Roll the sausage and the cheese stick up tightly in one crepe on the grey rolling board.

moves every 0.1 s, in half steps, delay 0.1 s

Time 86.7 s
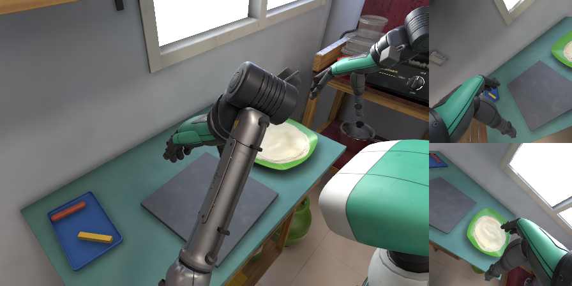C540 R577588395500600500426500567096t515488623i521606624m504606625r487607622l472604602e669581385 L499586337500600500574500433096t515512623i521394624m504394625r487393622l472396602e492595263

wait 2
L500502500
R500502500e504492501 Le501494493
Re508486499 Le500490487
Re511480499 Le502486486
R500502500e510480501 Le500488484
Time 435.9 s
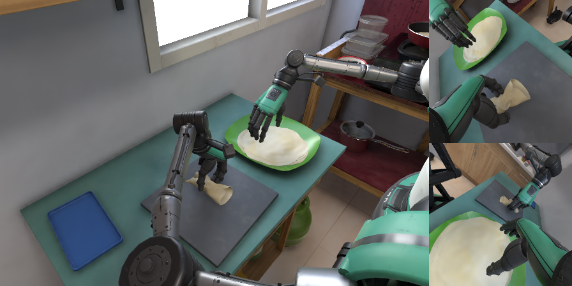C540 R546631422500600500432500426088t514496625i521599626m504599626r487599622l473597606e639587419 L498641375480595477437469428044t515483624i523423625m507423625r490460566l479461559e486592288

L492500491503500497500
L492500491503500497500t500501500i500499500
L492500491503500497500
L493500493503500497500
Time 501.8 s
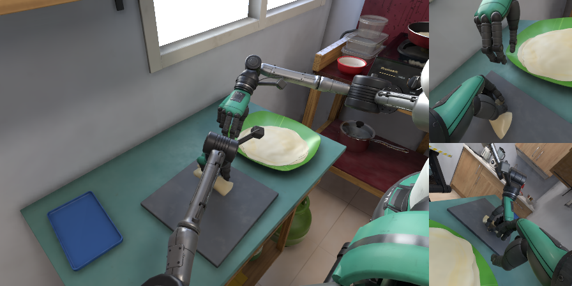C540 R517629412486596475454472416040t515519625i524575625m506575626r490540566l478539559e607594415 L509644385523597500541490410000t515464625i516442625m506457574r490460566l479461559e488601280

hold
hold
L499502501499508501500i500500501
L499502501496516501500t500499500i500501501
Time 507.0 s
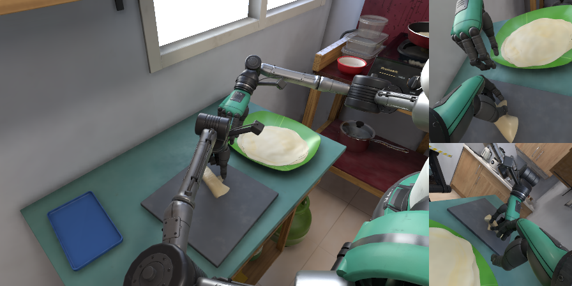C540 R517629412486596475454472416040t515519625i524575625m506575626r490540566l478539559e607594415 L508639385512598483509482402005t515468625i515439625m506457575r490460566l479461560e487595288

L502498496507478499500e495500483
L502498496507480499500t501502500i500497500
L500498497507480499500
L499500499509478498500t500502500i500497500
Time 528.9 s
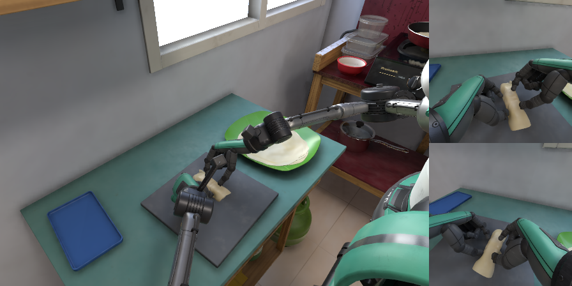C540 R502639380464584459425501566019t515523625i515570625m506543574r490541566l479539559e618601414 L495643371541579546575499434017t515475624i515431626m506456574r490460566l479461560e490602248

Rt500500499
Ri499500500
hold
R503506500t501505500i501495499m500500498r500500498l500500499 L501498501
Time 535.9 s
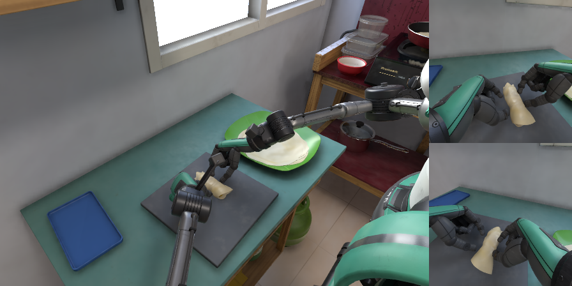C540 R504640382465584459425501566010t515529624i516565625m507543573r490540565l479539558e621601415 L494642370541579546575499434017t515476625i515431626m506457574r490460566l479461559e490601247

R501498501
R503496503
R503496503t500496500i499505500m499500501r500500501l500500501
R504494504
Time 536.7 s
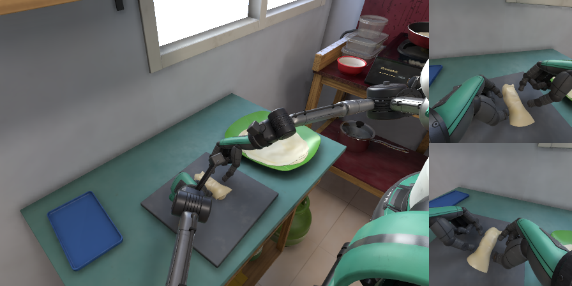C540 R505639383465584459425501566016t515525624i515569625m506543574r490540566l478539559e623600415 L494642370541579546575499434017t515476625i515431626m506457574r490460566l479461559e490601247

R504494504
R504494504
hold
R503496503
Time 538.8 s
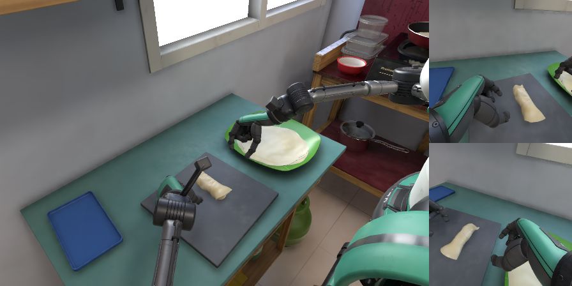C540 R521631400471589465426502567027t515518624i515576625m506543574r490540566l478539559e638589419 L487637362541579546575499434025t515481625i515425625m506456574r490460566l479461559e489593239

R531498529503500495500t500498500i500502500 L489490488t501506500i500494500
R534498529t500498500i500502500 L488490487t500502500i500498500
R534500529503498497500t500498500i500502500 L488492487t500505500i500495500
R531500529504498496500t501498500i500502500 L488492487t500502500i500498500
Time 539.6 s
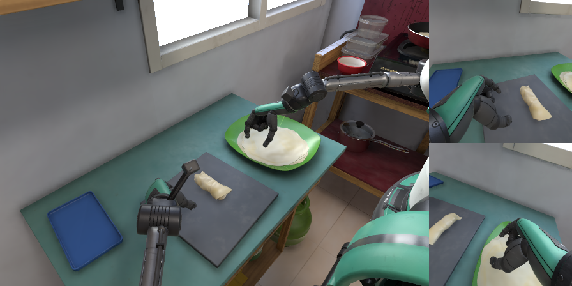C540 R534631412476592469426503567033t515514624i515580625m506543574r490540566l478539559e651583417 L482633357541579546575499434038t515489625i515416625m506456574r490460566l479461559e490588234

R531506532503500497500t500497500i500502500 L487488485t500505500i500495500
R529510533504500496500i500502500 L485490484501502501500t500503500i500498500
R528514531504500496500t500498500i500503500 L484492482t500505500i500496500
R525518531504500496500t500498500 L484492482i500497500
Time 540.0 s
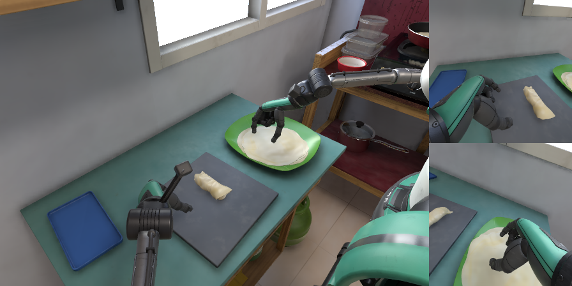C540 R542632419479594472426503567038t515510624i515583625m506543574r490540566l478539559e656580415 L479631353541579546575500433045t515495625i515412625m506456574r490460566l479461559e491585231

R523522525t500497500i500502500 L484490482t500504500i500496500
R520524522503500497500t500498500 L484492482t500503500i500497500
R517524517i500501500 L485492484t500503500i500496500
R513526512 L487494485t500503500
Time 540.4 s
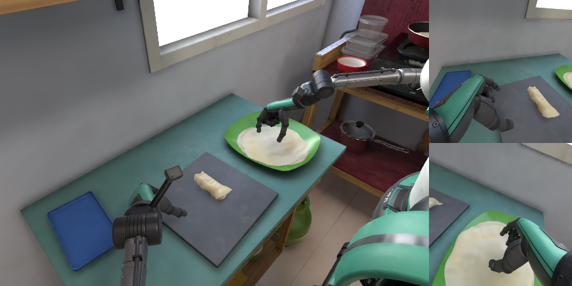C540 R547637425481595475426503567042t515508624i515585625m506543574r490540566l478539559e659579414 L475629349541579546574500433052t515499625i515407625m506456574r490460566l479461559e492583229

R509524508 L489494488i500498500
R505520506 L493496493
hold
L499498499
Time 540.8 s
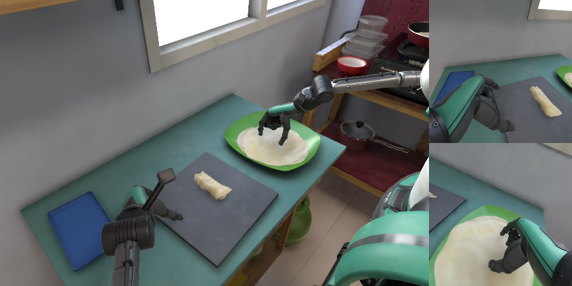C540 R549642427481595475426503567042t515507624i515586625m506543574r490540566l478539559e660579414 L473628347541579546574500433057t515502625i515404625m506456574r490460566l479461559e492581227

hold
hold
R500502500
R500506500
R501508499
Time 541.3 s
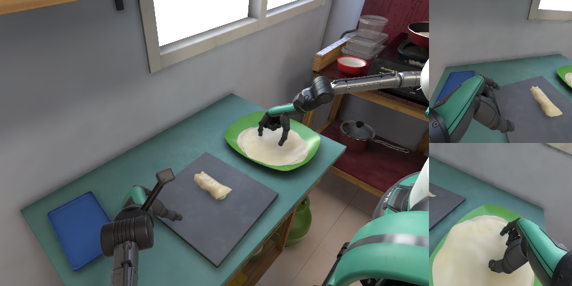C540 R549643428481595475426503567042t515507624i515586625m506543574r490540566l478539559e660580414 L473628347541579546574500433057t515502625i515404625m506456574r490460566l479461559e492581227

R501506499
R501506501
R501506501
R501506501
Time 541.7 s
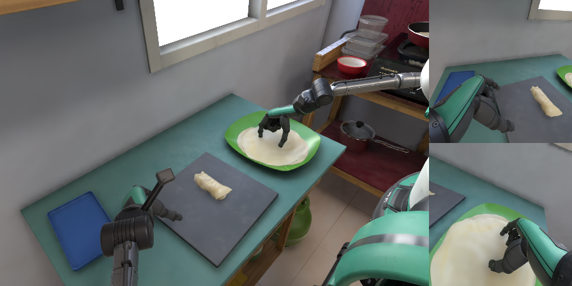C540 R549644428481595475426503567042t515507624i515586625m506543574r490540566l478539559e660580414 L473628347541579546574500433057t515502625i515404625m506456574r490460566l479461559e492581227

R503506500
R505506503
R505506506
R507504507
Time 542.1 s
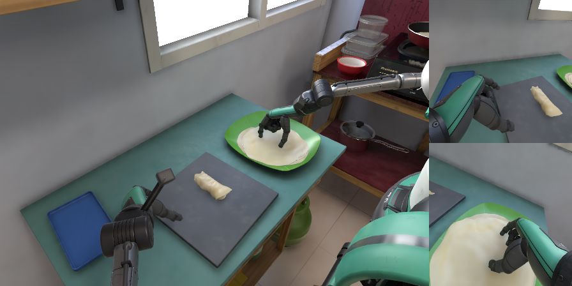C540 R550645428481595475426502567042t515507624i516586625m506543574r490540566l478539559e660580413 L473628347541579546574500433057t515502625i515404625m506456574r490460566l479461559e492581227

R507504507
R505504506
R507504505
R507506505
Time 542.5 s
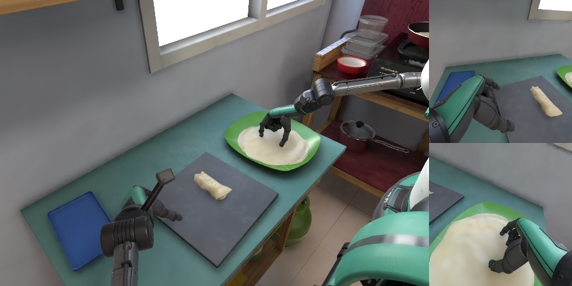C540 R550645429481595475426502567042t515507624i516586625m506543574r490540566l478539559e661580413 L473628347541579546574500433057t515502625i515404625m506456574r490460566l479461559e492581227

R505506506i498500500
R507504507i498500500
R507504507
hold
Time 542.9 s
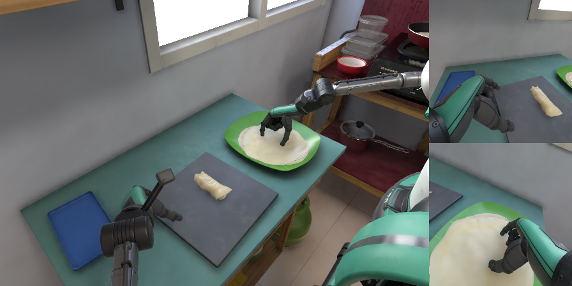C540 R551645430481595476426502567043t515507624i515586625m506543574r490540566l478539559e661579413 L473628347541579546574500433057t515502625i515404625m506456574r490460566l479461559e492581227

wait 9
Ri499500499
hold
hold
Ri499500500
R503504500
Ri499500501
hold
hold
hold
R503506503i500499500
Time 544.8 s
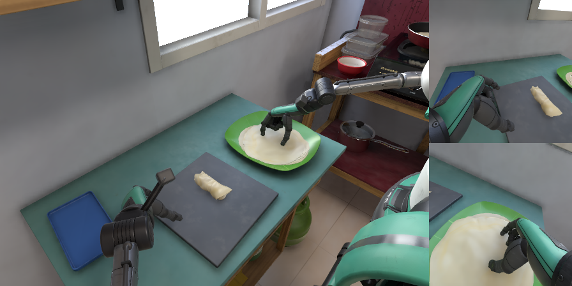C540 R552645430481595476426502567043t515507624i515587626m506543574r490540566l478539559e662579413 L473628347541579546574500433057t515502625i515404625m506456574r490460566l479461559e492581227

R504504504
R507504505
R507504505
R505504506
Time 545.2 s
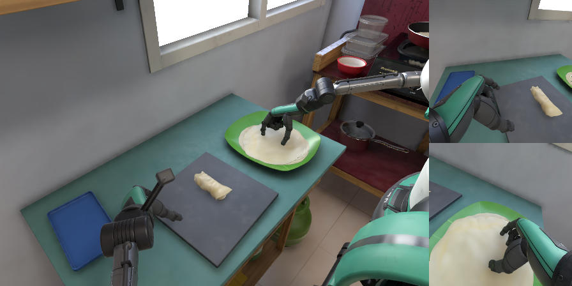C540 R552645431481595476426502567043t515507624i515586626m506543574r490540566l478539559e662579413 L473628347541579546574500433057t515502625i515404625m506456574r490460566l479461559e492581227

R507504507
R507504507i499500500
R505506506
R505506506
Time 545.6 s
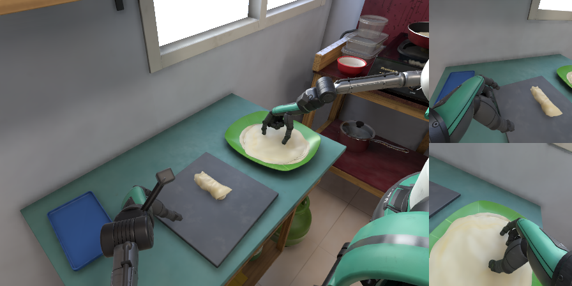C540 R553645432481595476426502567042t515507624i515586626m506543574r490540566l478539559e662578412 L473628347541579546574500433057t515502625i515404625m506456574r490460566l479461559e492581227

R507506505i498500500
R508506506
R508504506
R509504508
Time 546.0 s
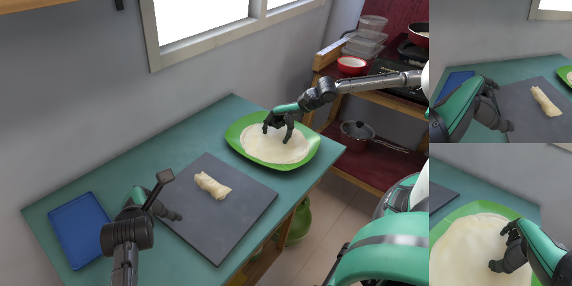C540 R554645433480595476426502567043t515507624i515586626m506543574r490540566l478539559e663578412 L473628347541579546574500433057t515502625i515404625m506456574r490460566l479461559e492581227

R509506508
R507506507
R505504506
R505504506
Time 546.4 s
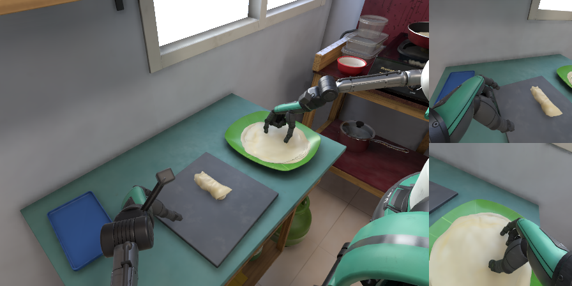C540 R555645434480595476426502567043t515507624i515586626m506543574r490540566l478539559e664577412 L473628347541579546574500433057t515502625i515404625m506456574r490460566l479461559e492581227

Ri499500499
hold
hold
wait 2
R503498500i500500501 L500498500t500501500i500499500
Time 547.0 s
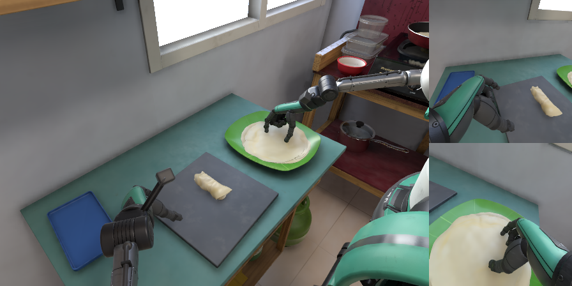C540 R555645435481595475426502567043t515507624i514586625m506543574r490540566l478539559e664577412 L473628347541579546574500433057t515502625i515404625m506456574r490460566l479461559e492581227

R503490500 L500496497t500502500i500498500
R501482501 L500494494
R499474501t500497500i500503500 L502492493t500502500i500498500
R500468500 L500490492
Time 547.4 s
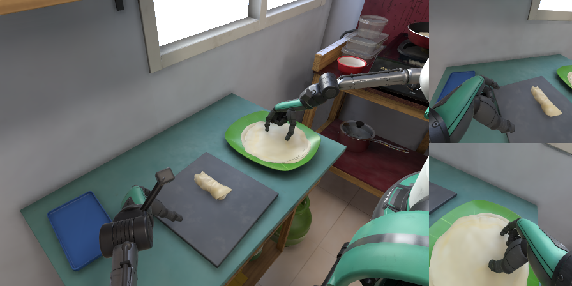C540 R556642435481595475426503567043t515507624i514587626m506543574r490540566l478539559e664577412 L473627346541579546574500433060t515504625i515402625m506456574r490460566l479461559e493580226

R501466499t500497500 L500488492t500502500i500498500
R503466497t500496500i501504500 L501488492
R504466499i501503500 L502488490t500502500i500498500
R504468499t500494500i500506500 L502488490
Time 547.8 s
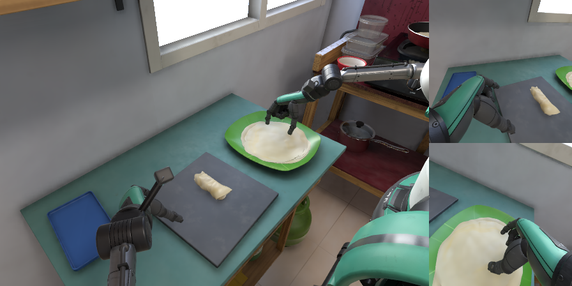C540 R556636435481595475426503567048t515503624i515590625m506543574r490540566l478539559e665575411 L473625344541579546574500433064t515507625i515399625m506456574r490460566l479461559e493578225

R504470496t500497500i500503500 L501488492t500502499i500498499
R506470495t500494500i500506500 L501488492
R509470498t500497500i500503500 L501488492t500503499i500496499
R509470495t500494499i500505499 L501488492
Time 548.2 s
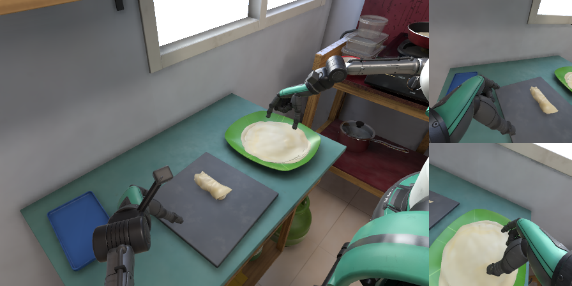C540 R557628434481595475426503567060t515496624i515598626m506543574r490540566l478539559e667573410 L473622342541579546574500433065t515509624i515401626m506456574r490460566l479461559e494576223

R510470494t500497500i500502500 L502488490t500501500
R510474494t500494499i500505499 L501490492t500501500i500497499
R509478495t500499500i500501500 L501492492i500499500
R507482496t500496499i500503499 L500494494t500501499i500498499
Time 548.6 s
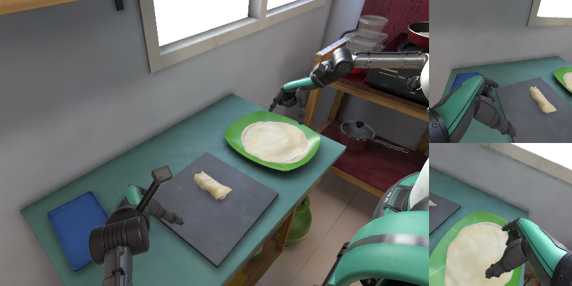C540 R559622433481595475426503567068t515491624i515603625m506543574r490540566l478539559e670570409 L473620340541579546574500433070t515511623i515396624m506456574r490460566l479461559e495574221

R506486498 L500494494t500501500
hold
hold
hold
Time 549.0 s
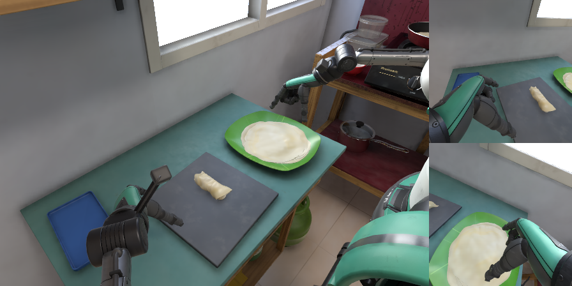C540 R560620432481595475426503567072t515487623i515605624m506543574r490540566l478539559e671569408 L473619339541579546574500433072t515512623i515394623m506456574r490460566l479461559e496573220

hold
hold
hold
hold
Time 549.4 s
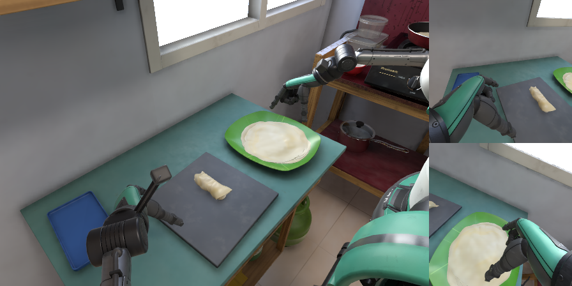C540 R560620432481595475426503567072t515487623i515605624m506543574r490540566l478539559e671569408 L473619339541579546574500433072t515512623i515394623m506456574r490460566l479461559e496573220

hold
hold
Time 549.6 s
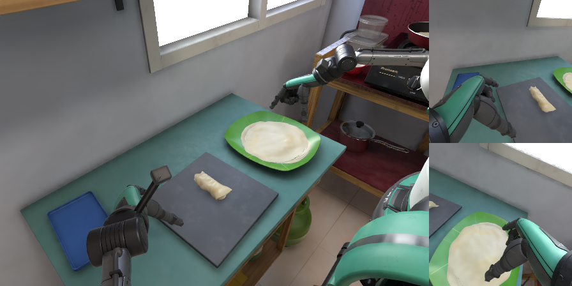C540 R560620432481595475426503567072t515487623i515605624m506543574r490540566l478539559e671569408 L473619339541579546574500433072t515512623i515394623m506456574r490460566l479461559e496573220

hold
hold
hold
hold
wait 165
done
